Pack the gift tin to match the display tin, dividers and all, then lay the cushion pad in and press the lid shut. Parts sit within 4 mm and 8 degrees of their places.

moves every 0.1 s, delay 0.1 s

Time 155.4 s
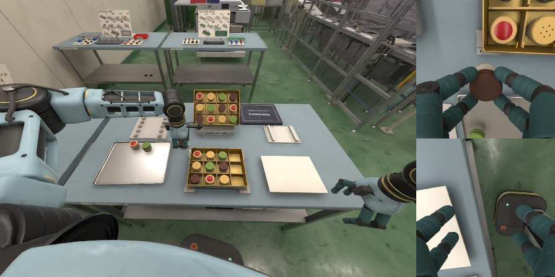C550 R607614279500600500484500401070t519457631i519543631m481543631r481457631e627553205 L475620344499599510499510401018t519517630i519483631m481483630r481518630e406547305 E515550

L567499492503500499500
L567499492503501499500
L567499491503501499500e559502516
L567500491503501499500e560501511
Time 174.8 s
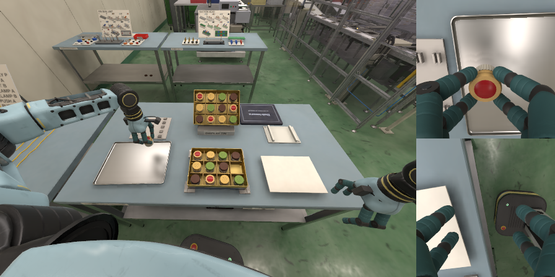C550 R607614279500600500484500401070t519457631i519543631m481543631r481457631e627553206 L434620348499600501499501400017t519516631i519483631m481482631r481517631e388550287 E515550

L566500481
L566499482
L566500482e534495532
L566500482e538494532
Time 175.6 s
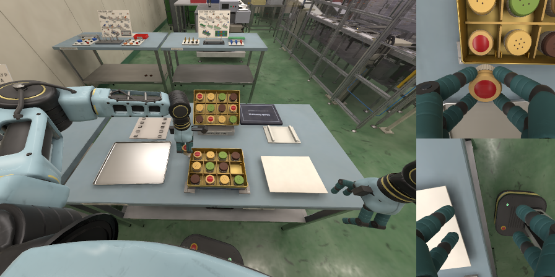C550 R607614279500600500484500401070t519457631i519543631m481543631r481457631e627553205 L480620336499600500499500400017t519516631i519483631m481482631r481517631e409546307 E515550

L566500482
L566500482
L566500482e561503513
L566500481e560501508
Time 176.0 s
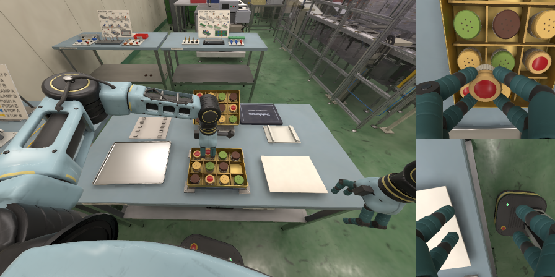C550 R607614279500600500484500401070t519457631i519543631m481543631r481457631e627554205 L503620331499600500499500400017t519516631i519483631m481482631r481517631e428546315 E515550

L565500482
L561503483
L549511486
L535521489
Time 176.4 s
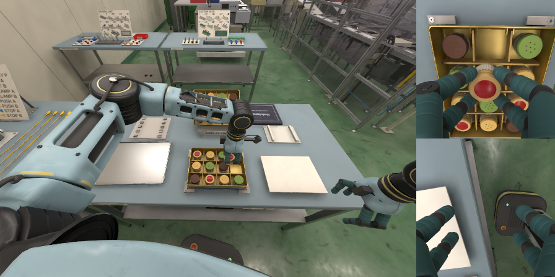C550 R607614279500600500484500401070t519457631i519543631m481543631r481457631e626554205 L525620325499600500499500400017t519516631i519483631m481482631r481517631e449547317 E515550

L519529494
L507533497
L501529499
L499522499e504510499
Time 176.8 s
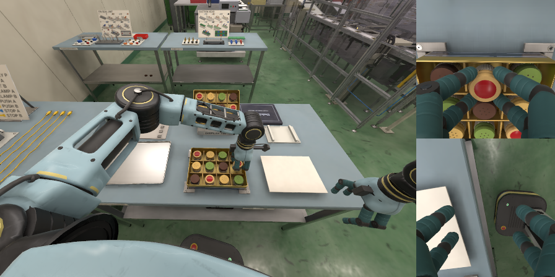C550 R607614279500600500484500401070t519457631i519543631m481543631r481457631e626554205 L532630324499600500499500400017t519516631i519483631m481482631r481517631e459553316 E515550

L499513500e503504499
hold
hold
hold
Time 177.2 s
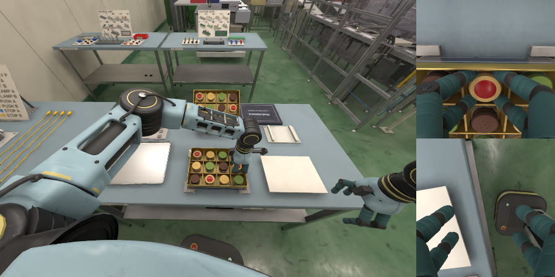C550 R607614279500600500484500401070t519457631i519543631m481543631r481457631e627554205 L532635324500600500499500400017t519516631i519483631m481482631r481517631e460556316 E515550

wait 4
L498500499
hold
hold
hold
R493503503 Lt500496498i500507497m500508497r500493497
R487508507 L499499499t500499500i500499500m500499500r500499500
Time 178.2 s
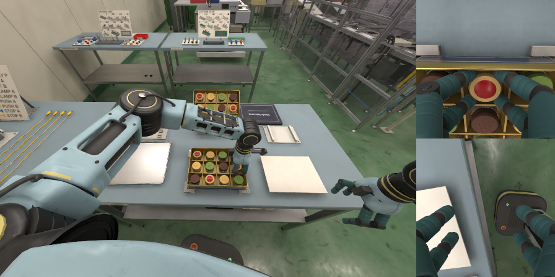C550 R607614279500600500484500401070t519457631i519543631m481543631r481457631e627554205 L532635324500600500499500400017t519516631i519483631m481482631r481517631e459556316 E515550

R480514511 L499497499t500502500i500498500m500498500r500502500
R477518514 L499494500t500504500i500496500m500496500r500504500
R478518513 L499485500t500511500i500490500m500490500r500510500
R482515510 L498475499500501500500t499525499i500476499m500476499r500524499
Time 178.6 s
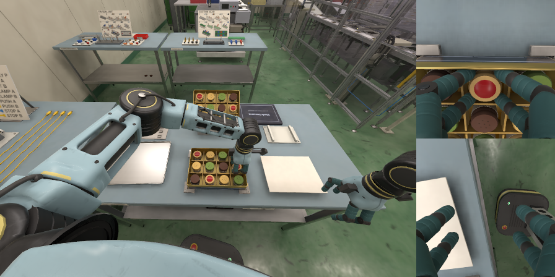C550 R602619283500600500484500401070t519457631i519543631m481543631r481457631e628553212 L532634324500600500499500400022t519518631i519480631m481479631r481520631e459555316 E515550

R489509505 L497468496500509500500t499523500i500479500m500479500
L496468493500519500500t499514500m500486500
L496477490500531500500m500495500r500506500
L495487489500539500500i500498500e496491500
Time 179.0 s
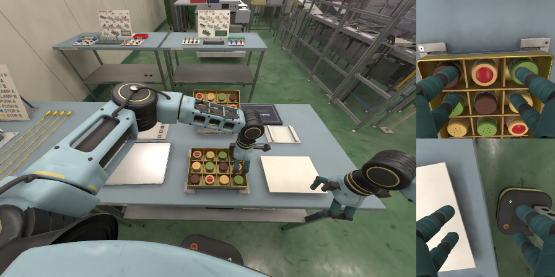C550 R597623285500600500484500401070t519457631i519543631m481543631r481457631e628552217 L532625323500600500490500401067t518542631i519459631m481458631r481541631e457551316 E515550

Re500501501 L495495489500543500500
L494498488500544501500
L494498488500545501500
L494500487499545501500
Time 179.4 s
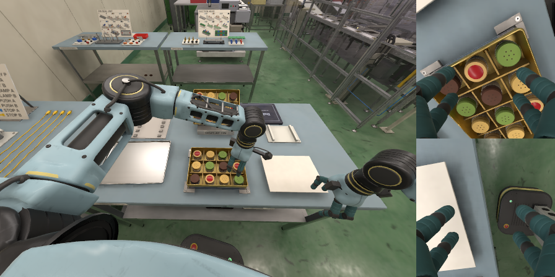C550 R597622286500600500484500401070t519457631i519543631m481543631r481457631e628552217 L530621319500600501444501417070t518543631i519457631m481457631r481543631e456547317 E515550

L494499487499545500500
L494500487499545500500
L494500487500545500500
L494500487500545500500
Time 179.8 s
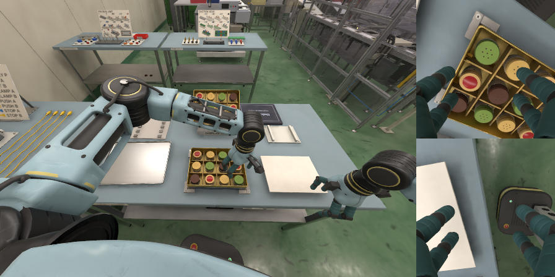C550 R597622286500600500484500401070t519457631i519543631m481543631r481457631e628552217 L529621315500600500409500458070t518543631i519457631m481457631r481543631e454548317 E515550

L494499487500545500500e498498500
L494499487500546500500
L494499487500545500500
L494500487500545500500
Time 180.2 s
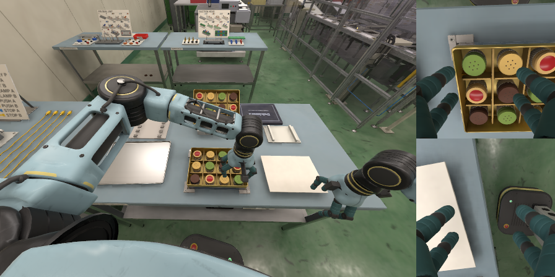C550 R597622286500600500484500401070t519457631i519543631m481543631r481457631e628552217 L527621310500600500401500512070t518543631i519457631m481457631r481543631e453548317 E515550

L494500488500545500500
L494500488500545500500e500499500
L494499487500545500500e500499500
L494499487500545501500e500497500
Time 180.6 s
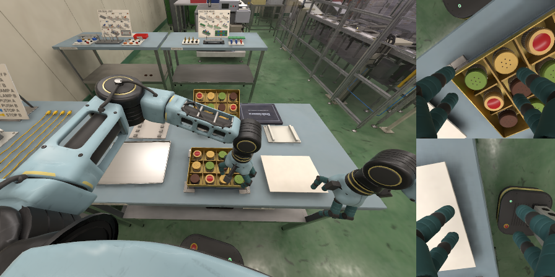C550 R597622286500600500484500401070t519457631i519543631m481543631r481457631e628552217 L525621306501600500421500562070t518543631i519457631m481457631r481543631e451548317 E515550

L494500487500546500500e499499500
L494500487500545500500
L494500488500545500500
L495500489500543500500
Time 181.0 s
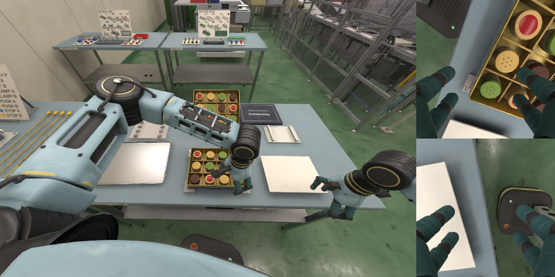C550 R597622286500600500484500401070t519457631i519543631m481543631r481457631e628552217 L524621302500600500466500594070t518543631i519457631m481457631r481543631e451548317 E515550

L495502490500536500500
L496503492500526500500
L497503494500515500500
L498501497
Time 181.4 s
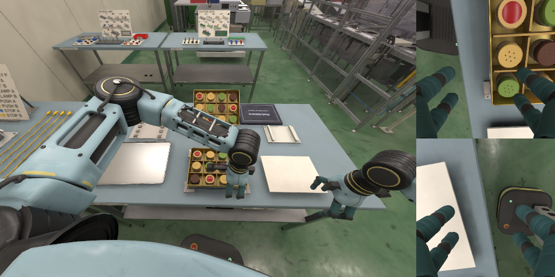C550 R597622286500600500484500401070t519457631i519543631m481543631r481457631e628552217 L523622299500600500510500599070t518543631i519457631m481457631r481543631e450549317 E515550

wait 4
R498499499
hold
hold
hold
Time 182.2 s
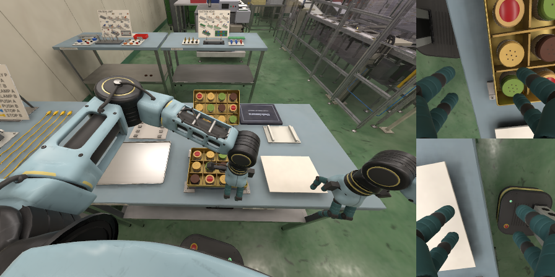C550 R597622286500600500484500401070t519457631i519543631m481543631r481457631e628552217 L522622298500600500516500599070t518543631i519457631m481457631r481543631e450549317 E515550

B500499500
B504493504
B512482511
B521469519
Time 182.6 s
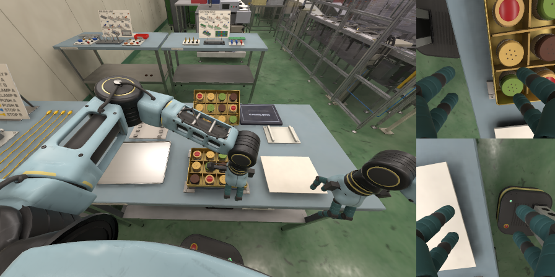C550 R598622286500600500484500401070t519457631i519543631m481543631r481457631e629553217 L523622298501600500516500599070t518543631i519457631m481457631r481543631e451549318 E515550

R504502502 B528459525
B533453529
R502501500500500500500 B535450530
B533452529
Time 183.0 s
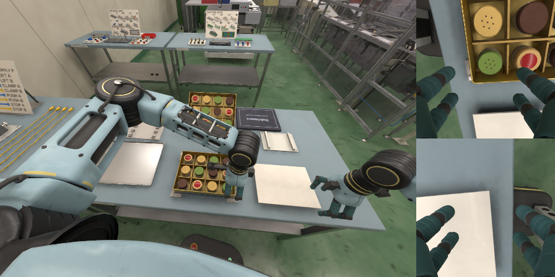C550 R597623286500600500484500401070t519457631i519543631m481543631r481457631e625552215 L522623298500600500516500599070t518543631i519457631m481457631r481543631e448549317 E515550

L497499498500500500500 B529457526
B523466521
B515478514
hold
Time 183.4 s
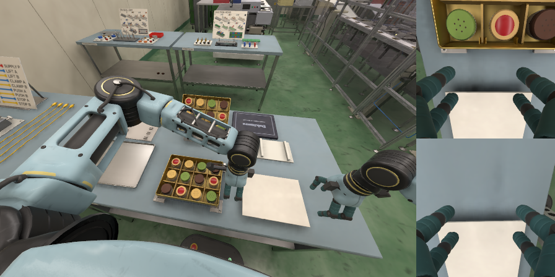C550 R596623285500600500484500401070t519457631i519543631m481543631r481457631e625552216 L521623298500600500516500599070t518543631i519457631m481457631r481543631e448549317 E515550

hold
hold
hold
hold
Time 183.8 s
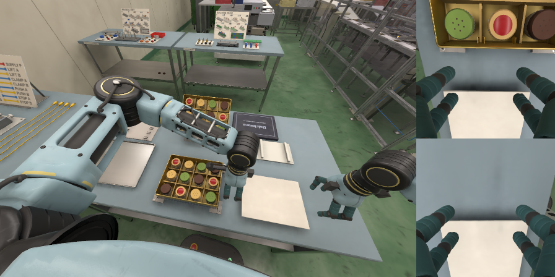C550 R597622286500600500484500401070t519457631i519543631m481543631r481457631e629552218 L522622298500600500516500599070t518543631i519457631m481457631r481543631e451549318 E515550

hold
hold
hold
R498500499 L498501499
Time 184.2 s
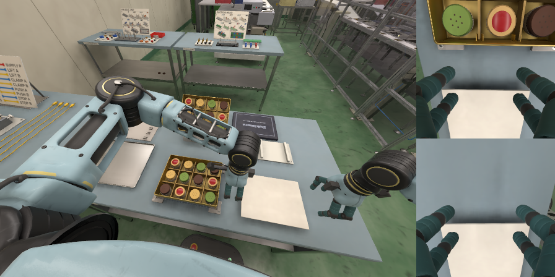C550 R597623285500600500484500401070t519457631i519543631m481543631r481457631e628552217 L522622298500600500516500599070t518543631i519457631m481457631r481543631e450549317 E515550

R499510499 L501511499
R501522499 L504522499
R500532500 L505531499
R499534500 L505533499
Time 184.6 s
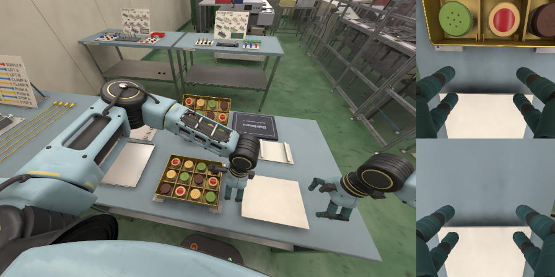C550 R598627286500600500484500401070t519457631i519543631m481543631r481457631e628553218 L524627298500600500516500599070t518543631i519457631m481457631r481543631e452551317 E515550

R496528500 L504529498
R494519500 L504521498
R491510500 L506511498
R490502500 L508502497
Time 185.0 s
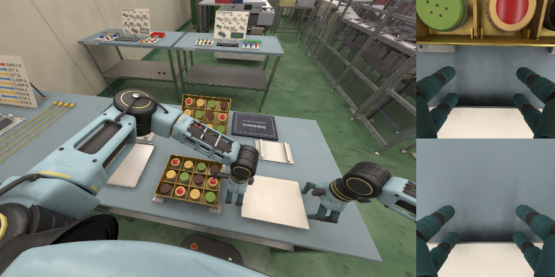C550 R596637286500600500484500401070t519457631i519543631m481543631r481457631e628554221 L525637298500600500516501599070t518543631i519457631m481457631r481543631e455557317 E515550

R492490500 L506490498
R494478500 L501478499
R488467502 L491467502e488481503
R477462506e501495502 L480462505e476477504
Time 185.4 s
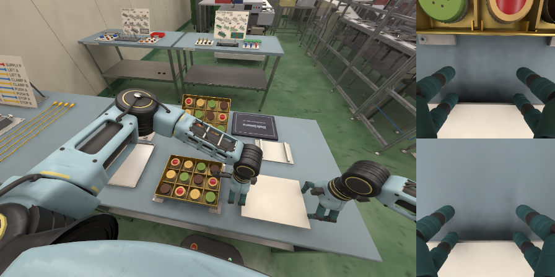C550 R595633286500600500483500401070t519457631i519543631m481543631r481457631e628554222 L527633297500600500516500599070t518543631i519457631m481457631r481543631e456556316 E515550

R462470510e499492527 L466470509e462479503
R450482513m500501500r500499500e497492543 L454483513
R443493516e492492552 L447493515500501500500m500500499
R441497516e488495556 L445498516
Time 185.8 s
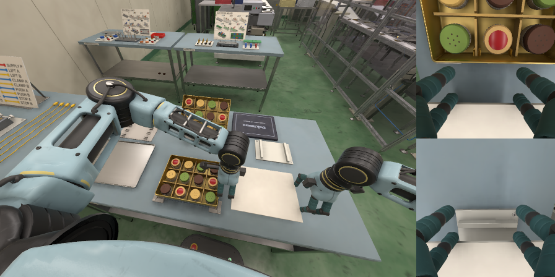C550 R583625290501600500484500401070t519457631i519543631m481543631r481457631e628553229 L515625301500600500516500599070t518543631i519457631m481457631r481543631e445550318 E515550

R441499515e484497556 L444499514
R441499513e479498556 L444499513
R440500512e475499555 L444500512
R440500512 L444500512r500499500
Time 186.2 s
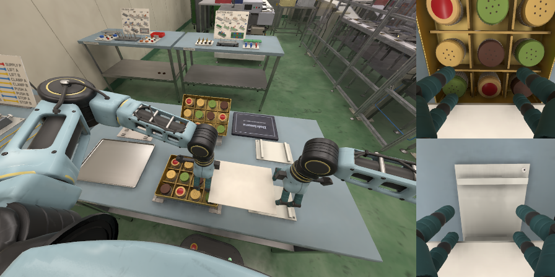C550 R563624294501600500483500401070t519457631i519543631m481543631r481457631e623550247 L496624306501600500517499599070t518543631i519457631m481457630r481543631e425548314 E515550

R440500512 L443501511m500500501
R440500511 L443501510
R440501511 L444501510
R440501511 L444501510
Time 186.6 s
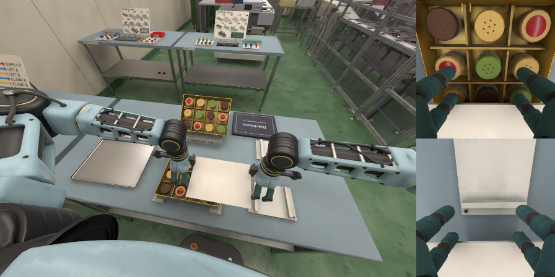C550 R544624298501600499483500401070t519457631i519543631m481543631r481457631e612551265 L476624310501600500517500599070t518543631i519457631m481457631r481543631e405548304 E515550

R441502511e454503538 L445502510
R444502510 L448502510
R453501509 L456502508
R463500507 L466501506
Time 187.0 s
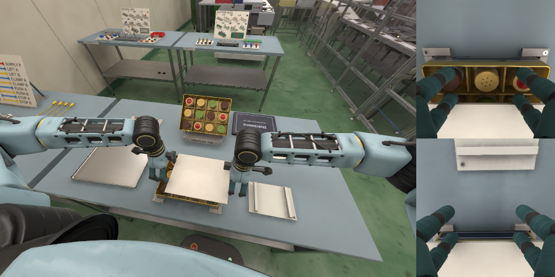C550 R525625302501600499483499401070t519457631i519543631m481543631r481457631e597552278 L457625314501600500517500599070t518543631i519457631m481457631r481543631e389551288 E515550

R478500504 L481501502
R489500501 L493500500
hold
Rr500499500 Lr500500499
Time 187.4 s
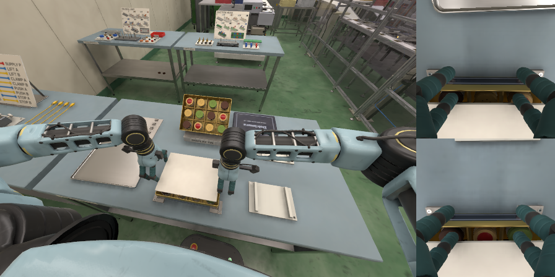C550 R518626304501600500483500401070t519457631i519543631m481543631r481457631e589554282 L450626315500600500517500599070t518543631i519457631m481457631r481543631e385553280 E515550

hold
Lr500501500
R499502500 L503502498m500501499
R500506500 L504506499
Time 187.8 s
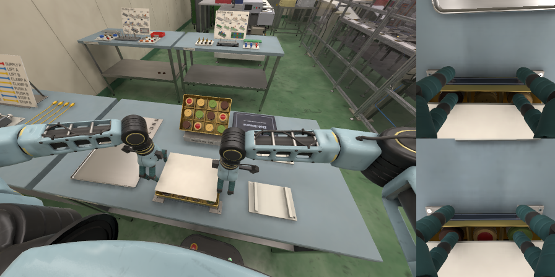C550 R517626304501600500483500401070t519457631i519543631m481543631r481457631e589554282 L450626315500600500517500599070t518543631i519457631m481457631r481543631e384553280 E515550

R501509500 L504509499
R501509500 L504509499
R503506499 L501506499
R504502498 L498502499
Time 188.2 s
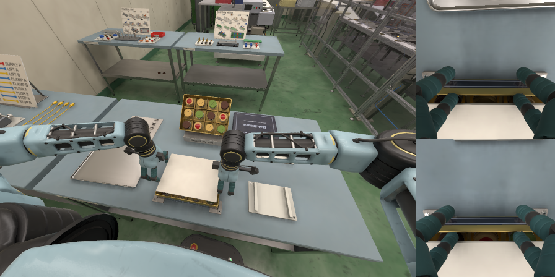C550 R518629304501600500483500401070t519457631i519543631m481543631r481457631e589555282 L450629316500600500517500599070t518543631i519457631m481457630r481544631e385553281 E515550

R506500497 L496499499
R507499498 L494499499m500499501
hold
Rr500501500
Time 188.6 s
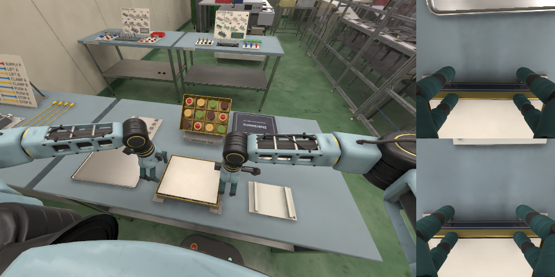C550 R520629304500600500484500401070t519457631i519543631m481543631r481456631e590555282 L448629316500600500517500599070t518543631i519457631m481457631r481544631e384553280 E515550

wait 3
R501500498
R503500498 L502499499
hold
hold
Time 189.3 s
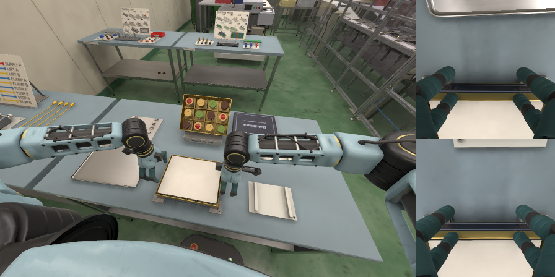C550 R520629304500600500484500401070t519457631i519543631m481543631r481457631e591555281 L448629316500600500517500599070t518543631i519457631m481456631r481544631e384553279 E515550

hold
hold
R505489497t500488500i500512500m500512500r500488500 L504489497t500512500i500488500m500488500r500512500
R512479495t500485500i500515500m500515500r500485500 L509480497500499500500t500520501i500477500m500478500r500522500
R529475490500501500500 L516476495500494500500r500520500
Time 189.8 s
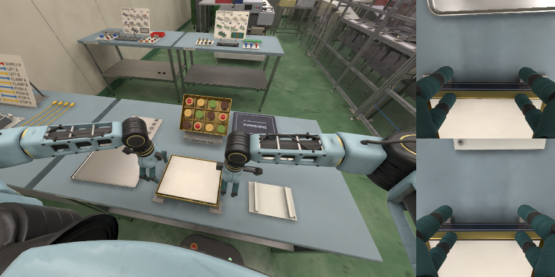C550 R521627303500600500484500401082t519450632i519548631m481549631r481452632e592555281 L449627316500600500517500599082t518550632i519451632m481451632r481549631e385553279 E515550

R545478486500502500500e522493487 L521481494499488499500t500512499e509491515
R558486482500503500500 L524487494498482499500m500495499
R564492480500503500500e550491454 L524492494498479499500
R565497479500503501500i500501500e549492447 L525494494498477499500
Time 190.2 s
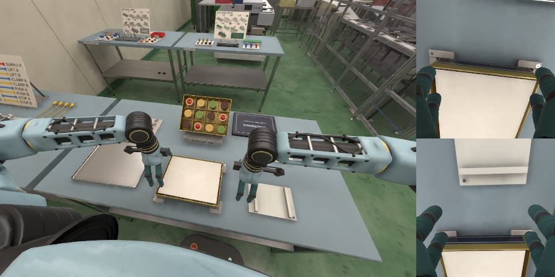C550 R536621299500600501481501402099t519442631i519557631m481558631r481443631e604552273 L456622314501600499502501600112t518566631i519434631m481435631r481566631e386551283 E515550

R561498480 L527495493498477499500
R550498483499502499500 L529496493498477498500
R538499487 L530498493498477498500e521492524
R522499493 L531498493498477498500
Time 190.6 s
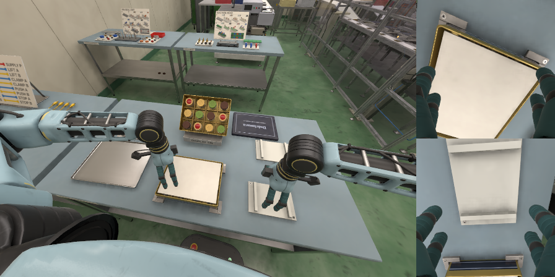C550 R556620293499600501479501402100t519442631i519558631m481558631r481442631e619550255 L465620313503600498474503597112t518566631i519434631m481434631r481566631e391550291 E515550

R510500497 L531498493498477498500
L531498492498477498500
L530498492498477498500
L530498492498478498500
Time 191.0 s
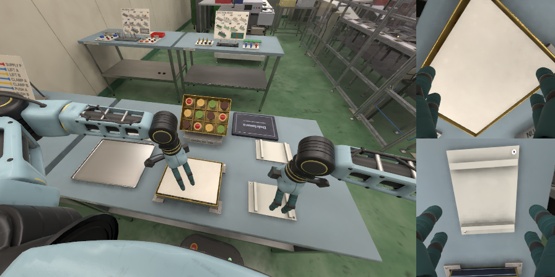C550 R560620292500600500478500402100t519442631i519558631m481558631r481442631e622550250 L476620310505600496448506585112t518566631i519434631m481434631r481566631e399547299 E515550

L531498492498478498500
L531498492498477498500
L531497493498477499500
L531498492498477499500e528496516
